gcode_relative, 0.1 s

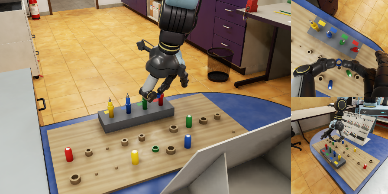R 624 -320 129, 29 -14 -95, -20 -98 8, 13, tips 0 -21 158, 30 110 168, 0 16 160, -30 109 168. Camera 254 378 566, 44 -75 -49, -87 -49 -3

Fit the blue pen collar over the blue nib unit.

G91 G1 X3.7 Y0.7 Z7.5 A-0.4 B0.0 C4.1 S0.0
M100 (index) 0.0 -1.0 0.5
M100 (middle) 0.0 -1.2 -0.3
